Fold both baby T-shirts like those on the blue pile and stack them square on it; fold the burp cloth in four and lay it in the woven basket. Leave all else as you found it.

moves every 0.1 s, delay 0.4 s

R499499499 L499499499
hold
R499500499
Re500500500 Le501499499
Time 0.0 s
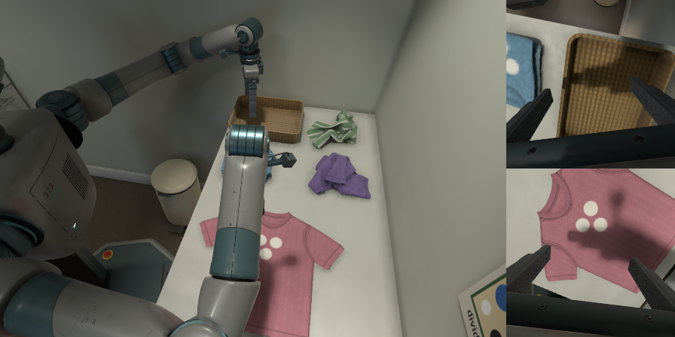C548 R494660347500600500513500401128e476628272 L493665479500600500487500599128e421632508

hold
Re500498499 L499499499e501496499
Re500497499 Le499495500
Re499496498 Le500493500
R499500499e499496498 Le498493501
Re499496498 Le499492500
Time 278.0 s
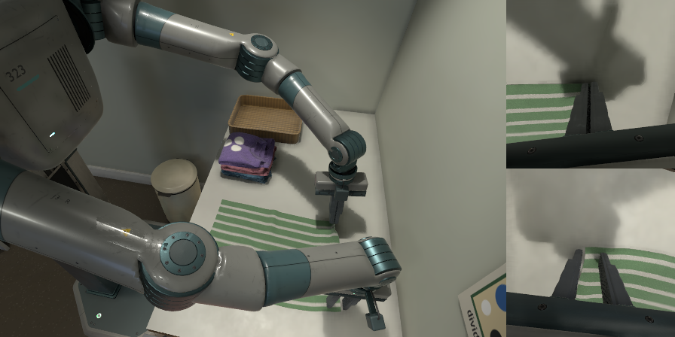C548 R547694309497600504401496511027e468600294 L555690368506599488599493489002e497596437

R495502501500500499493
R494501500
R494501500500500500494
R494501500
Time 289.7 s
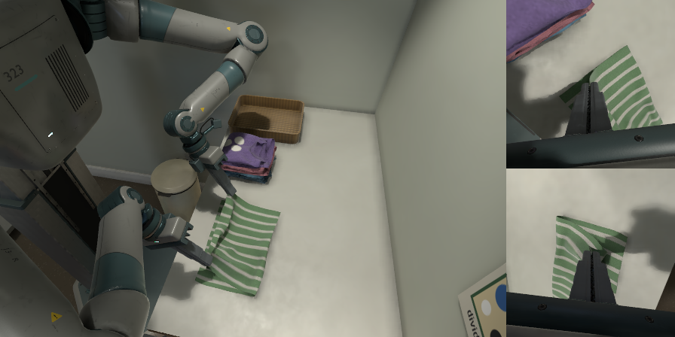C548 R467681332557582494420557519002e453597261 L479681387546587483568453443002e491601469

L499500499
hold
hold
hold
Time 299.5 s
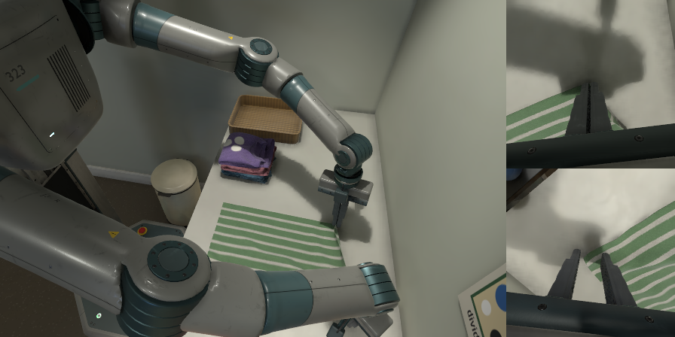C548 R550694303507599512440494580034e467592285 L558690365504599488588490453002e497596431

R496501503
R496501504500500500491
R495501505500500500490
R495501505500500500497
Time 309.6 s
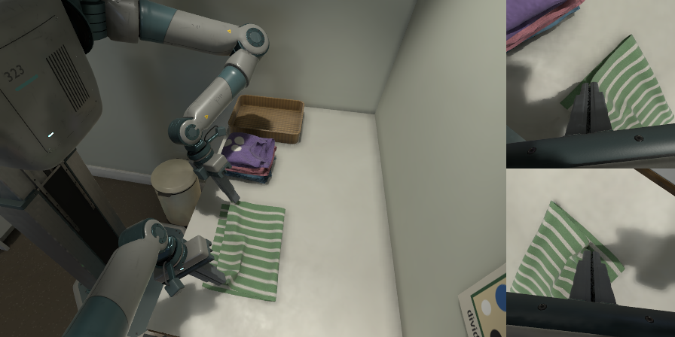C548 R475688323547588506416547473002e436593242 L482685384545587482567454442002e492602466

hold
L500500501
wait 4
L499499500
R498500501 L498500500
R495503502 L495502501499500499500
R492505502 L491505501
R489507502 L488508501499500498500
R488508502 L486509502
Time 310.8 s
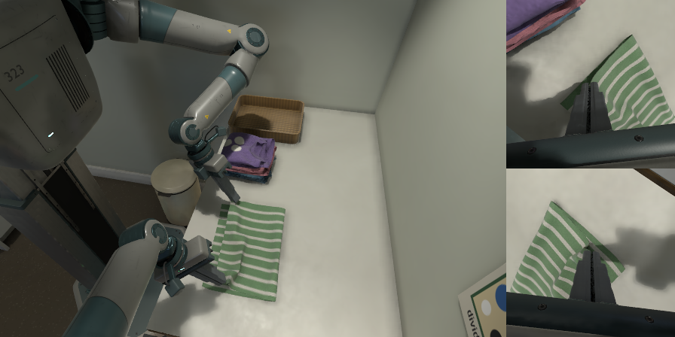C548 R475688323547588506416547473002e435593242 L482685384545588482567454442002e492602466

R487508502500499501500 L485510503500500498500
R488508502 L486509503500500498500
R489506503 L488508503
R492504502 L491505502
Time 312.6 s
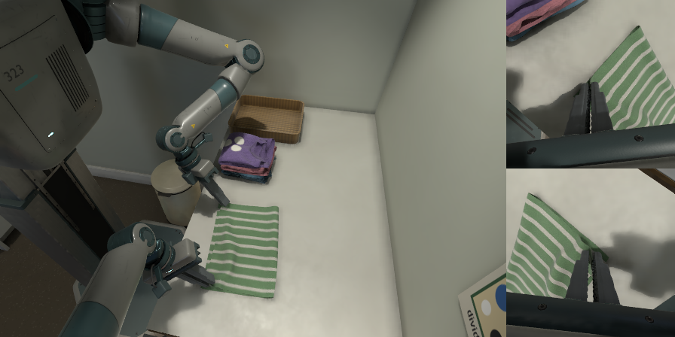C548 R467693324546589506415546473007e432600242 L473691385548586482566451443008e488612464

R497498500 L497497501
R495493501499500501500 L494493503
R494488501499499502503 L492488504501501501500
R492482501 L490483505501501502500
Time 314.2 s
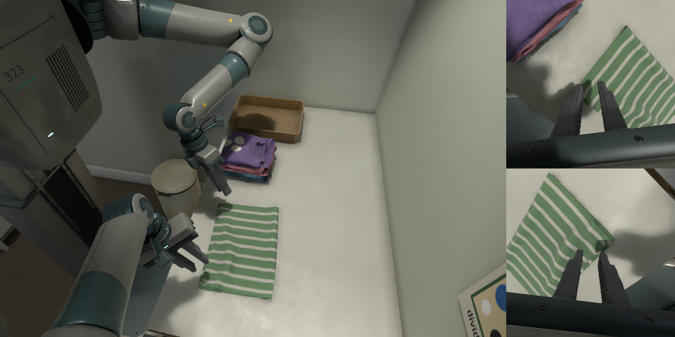C548 R462678331533594507417533456025e441588245 L475677386533593486561468428027e494594465

R504498533495483505500 L525498495504515507500
R504498535495482505500 L524501495504515506505
R503499535495481505500e525485543 L525502496504516506503
R503500536495481505500 L526503495504516505500
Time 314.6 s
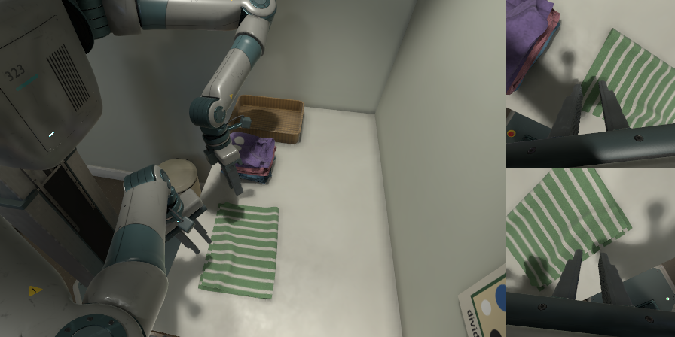C548 R463676342525597504425521437028e456582260 L484674385520597489548481414028e497579467

R502501535495480505503 L527503495503516505500e503490489
R502503535496481505500 L525503495502515505500
R503503534496481504500 L522503496502515505500
R503504532496483504500 L518504497502514504500
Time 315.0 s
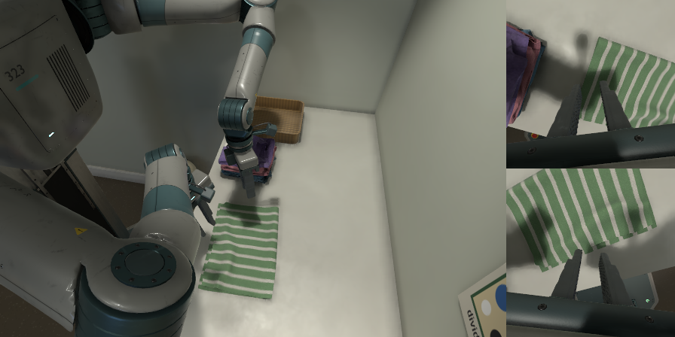C548 R464676355517598502441512420028e466577275 L494674383509599492531489406031e498572465

R504504530496484504500 L516504497502512503504
R505505527497486504500 L514506497501510503500
R505506523497488503500 L512508496501509503497
R504509520497489503500 L511511496500508503500
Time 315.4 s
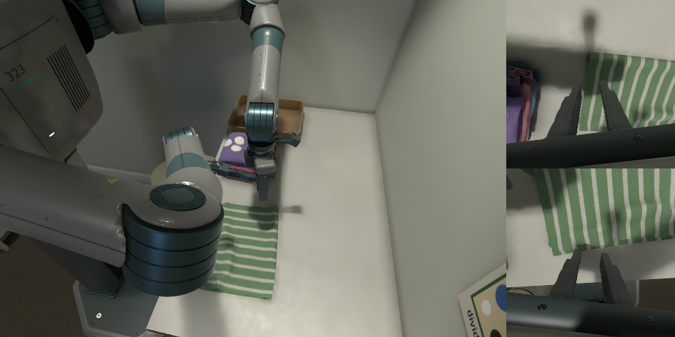C548 R466677368511599500461504408031e473574291 L503676382501600494513494401031e499569462

R502511518497490502500 L510511496500508502500
R501511516498492502500 L509511497500506501500
R501510512499493501500 L506510497500505501500
R501508508499495501500 L503508497500504500500
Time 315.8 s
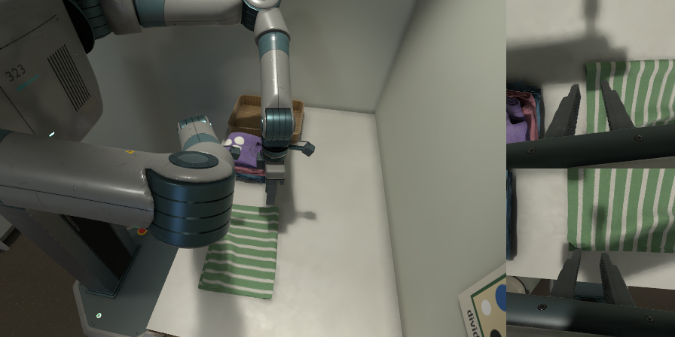C548 R468680378506600496478498402031e476574304 L508679381496600496500496400032e499571458

R500506505 L502505497
R499503503500498500500 L500502498500501500500
R499501501500499500500
hold
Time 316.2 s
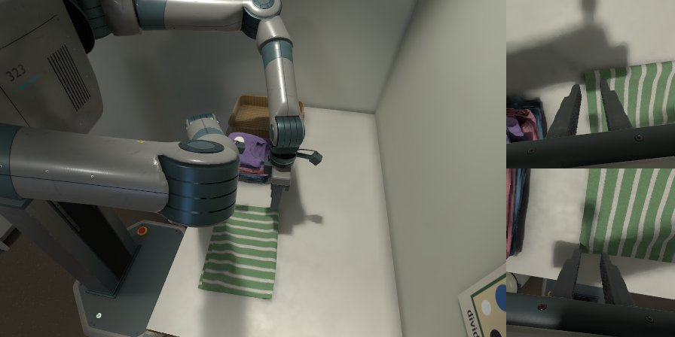C548 R469684383504600494488495401031e477576313 L512683380493600496492496400032e499575456

hold
hold
hold
R499499498
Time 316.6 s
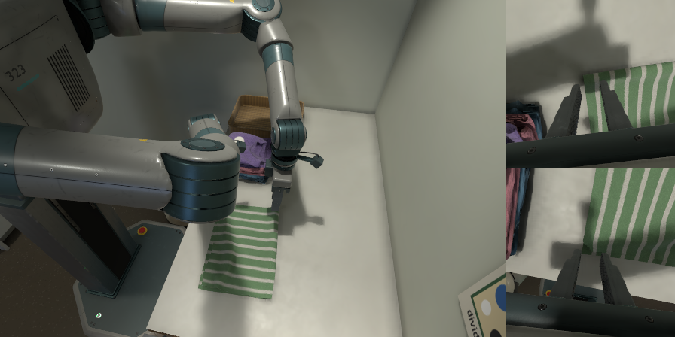C548 R469685384504600494491494401031e477578315 L512684379493600496491495401032e500576455

L499499499
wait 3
R499505500 L499505498500501499500
R499511501500501501500e499507503 L500511497e501505492
R500516502 L500515496500501499500e500509491
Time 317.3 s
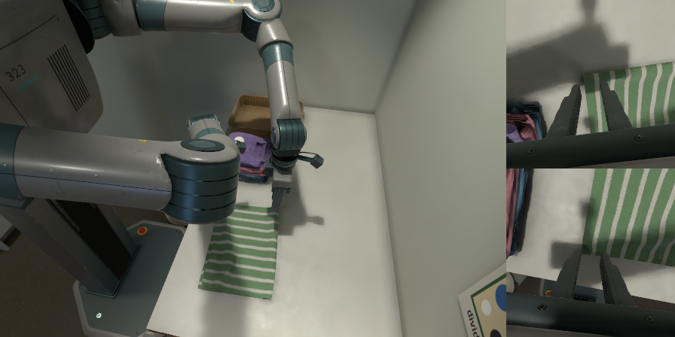C548 R469685384504600494491494401031e477578315 L512684379493600496491495401032e499576455

R501515502501502501500 L501513496500501498500
R501511501 L499509497
hold
R499500500500500500500
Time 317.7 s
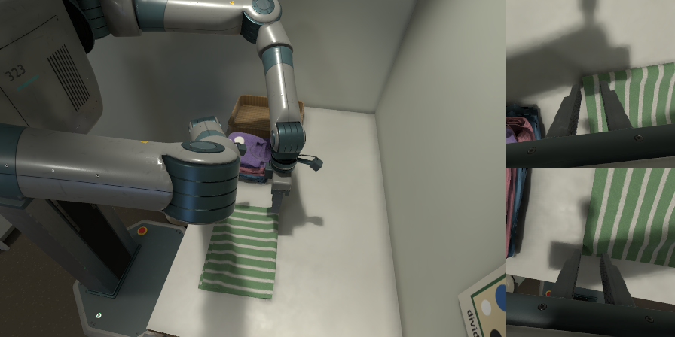C548 R469688384503600494490494401031e477579315 L512687379494600496490496401032e500577454

hold
hold
hold
R500501500 L500502501
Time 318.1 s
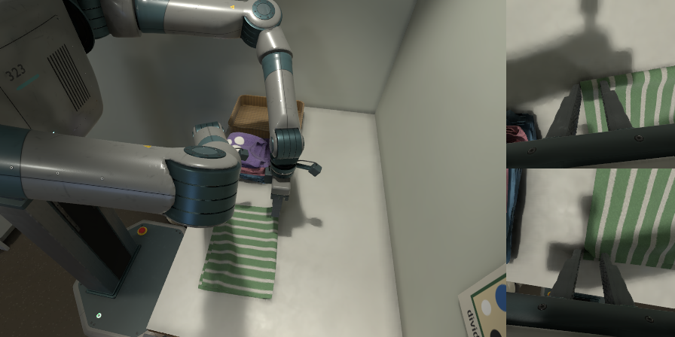C548 R469692385502600494489494401031e476582316 L513690378495600496489496401032e500579452

R501503499 L500505502
R501505499 L500507504
R502505499 L500507503
R501504500 L500505502
L499504500
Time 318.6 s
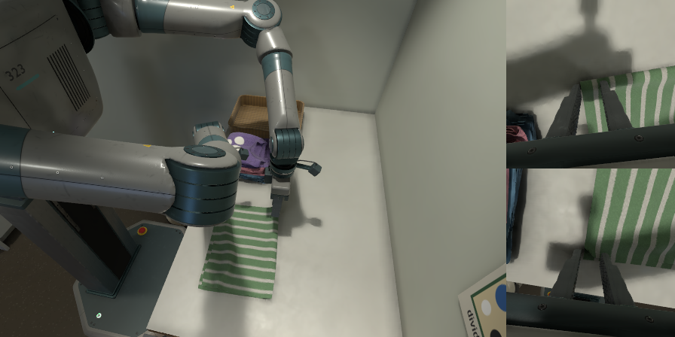C548 R470692385502600494489494401031e476582316 L513690378495600496489496401032e499580452

R499502499 L499502500
R499502499 L498502500
R499502499 L499502500
R499502499500500500494 L499502499500500500494
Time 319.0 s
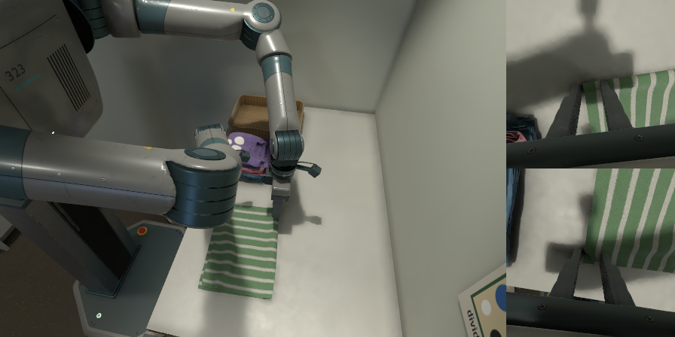C548 R471694385502600494489494401031e476583316 L513693379495600496489496401032e499581452

R498502498 L499501498
R498502496500500500494 L498500497500500500494
R498502495 L498500496
R499502495500500500490 L498501495500500500490
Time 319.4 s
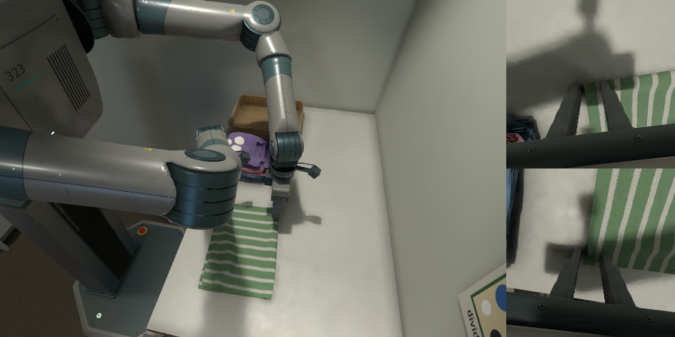C548 R471695385502600494489494401031e476584316 L513694379495600496489496401032e499582452

R499501494500500500490 L498501495500500500490
R499502494500500500497 L498502495500500500497
R499502494 L498502495
R498501494 L498502496500500500495
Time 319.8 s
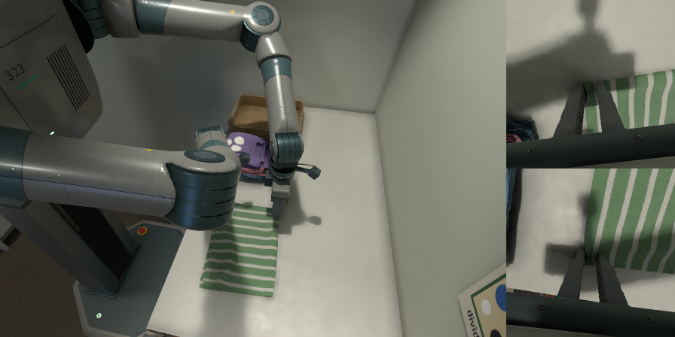C548 R470695384502600494489494401020e476584316 L513695379495600496489495401020e499583452

R498501494 L498501495500500500495
R498502494500500500495 L499503497
hold
hold
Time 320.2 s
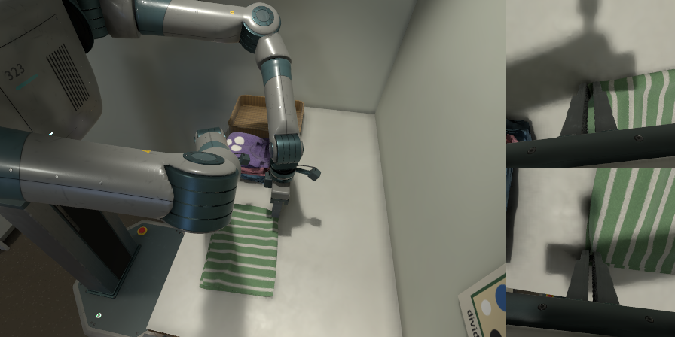C548 R470695383502600494489495401006e476584314 L513694377495600496489495401010e499583451

hold
R498498497 L499498497
R498493496 L499493496501500500500
R498489495501500500500 L499488495501500499500
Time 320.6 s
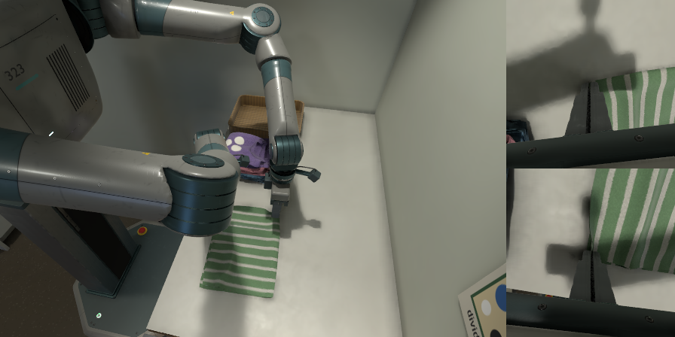C548 R470695382502600494489495401002e476584313 L513694376495600496489495401002e499583450

R499485495502500500500 L498485494502500499500
R498484493503500500500 L497484492502500499500
R498485491503500499500 L497485489503500499500
R498488490 L498488489
R499491490502500499500 L498491490502500500500
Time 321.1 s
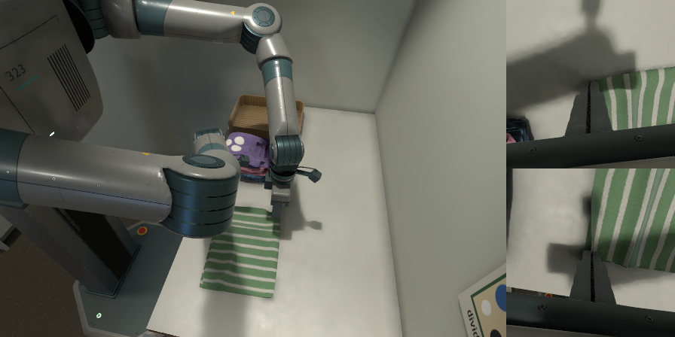C548 R470693381502600494489495401002e476583312 L513693375495600497489496401002e500582449

R499494493 L499494494
L499497497501500500500
hold
L499499500
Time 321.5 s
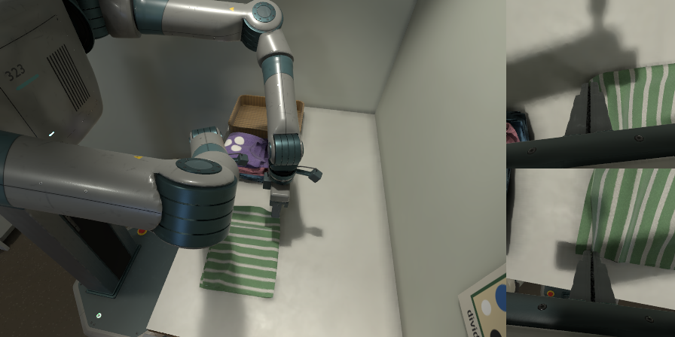C548 R470688378503600498489498401002e476579306 L512688372496600500489499401002e500579445

hold
R499500500
R500503502
R501507504499501501500
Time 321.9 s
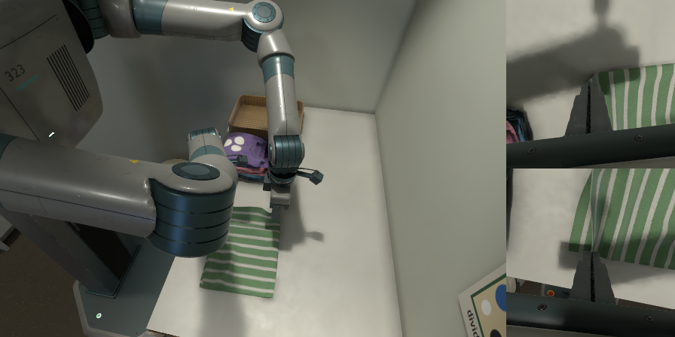C548 R470687376503600499489499401002e475578304 L512686370496600501489500401002e500578443

R502510506
R504511507499502500500
R503510508
R502509508500502499514
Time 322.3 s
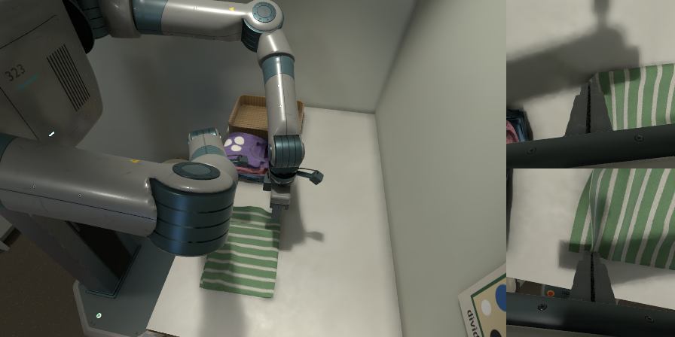C548 R470688377503600499489499401002e475578304 L512686370496600501489500401002e500578443

R501506506500502500506
R500504503500501500512
hold
hold
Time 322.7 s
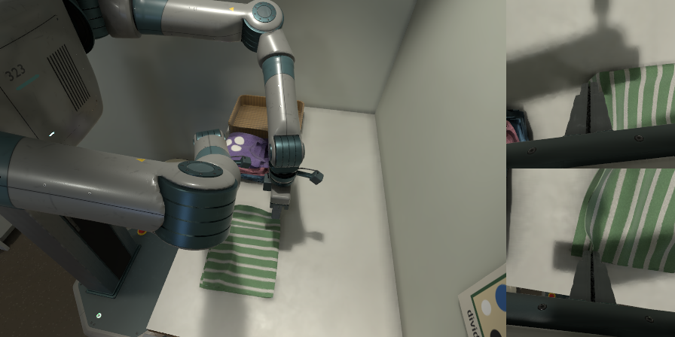C548 R471692379502600497487498401002e475581308 L512686370496600501489500401002e500578443

hold
R499499500500500500518
hold
R500499501500500500512
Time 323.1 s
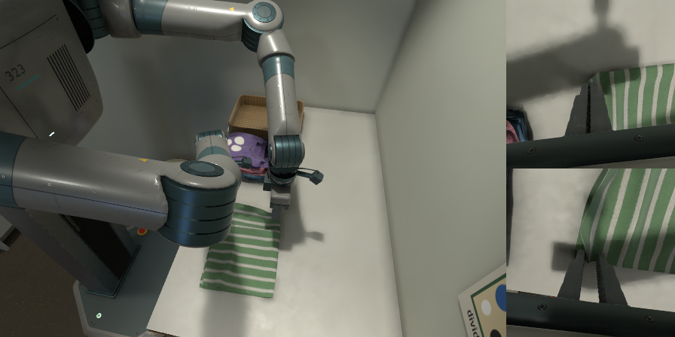C548 R472693381502600497485497401019e475583309 L512686370496600501489500401002e500578443

hold
R499499501
hold
R499499500
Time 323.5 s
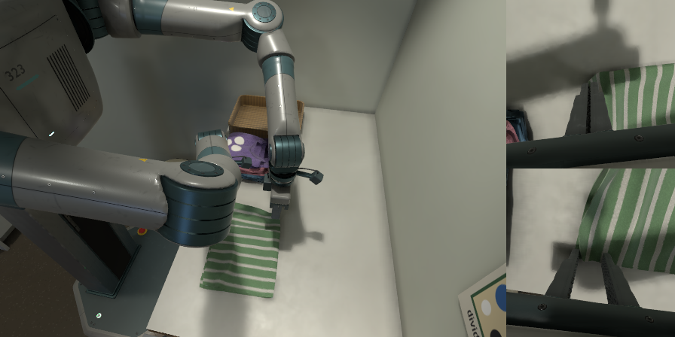C548 R472693381502600497485497401049e475583309 L512686370496600501489500401002e500578443

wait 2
R499500500
R500501501
R500503502
R500504502
R499504502
R499504501
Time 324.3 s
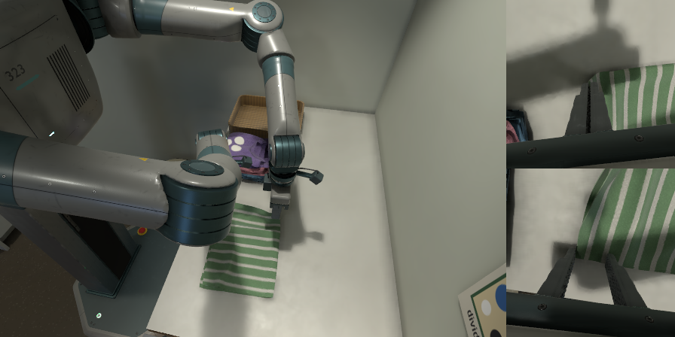C548 R472693381502600497486497401049e476583310 L512686370496600501489500401002e500578443

R499503500
R499503500
R499503499500500499494
R498503498
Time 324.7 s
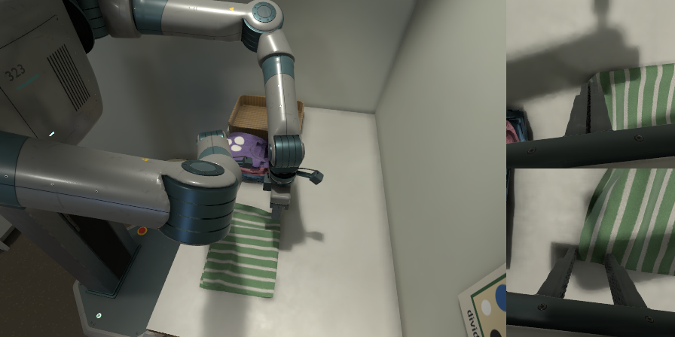C548 R472694382502600497486497401049e475584311 L512686370496600501489500401002e500578443

R498502497501500500492
R498502496
R498502495501500500493
R498502494
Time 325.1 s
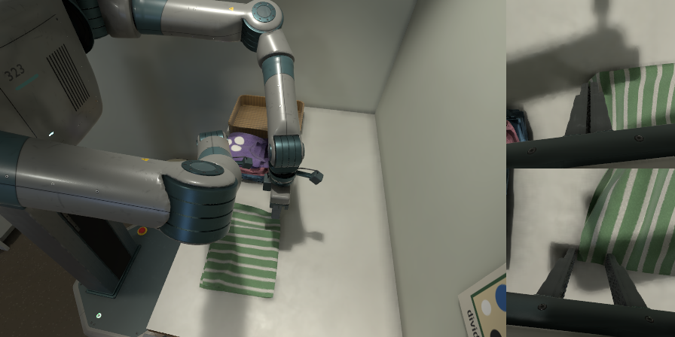C548 R472695382502600497485497401045e475585311 L512686370496600501489500401002e500578443

R498502495500500500494
R498502495
R498502495501500500494
R498502495
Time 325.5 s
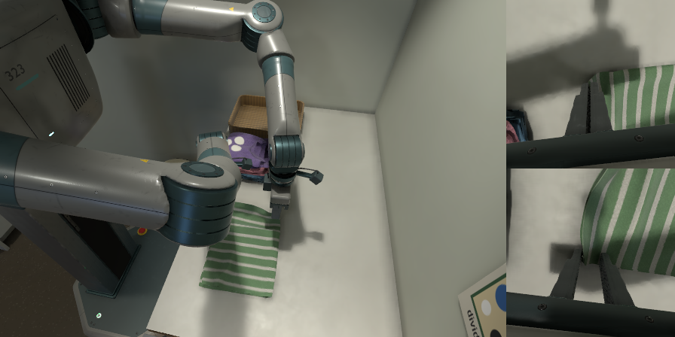C548 R472695381502600497486497401030e475585310 L512686370496600501489500401002e500578443

R498503495500500500494
R498503495
R498502495500500500494
R498502494
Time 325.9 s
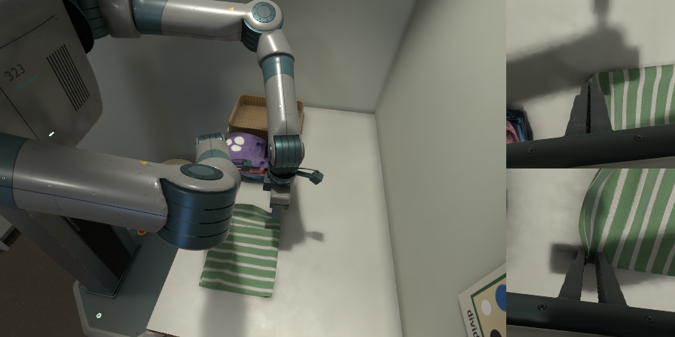C548 R472695380502600497486497401018e475584309 L512686370496600501489500401002e500578443

R498503493
R498503493
R498503494
hold
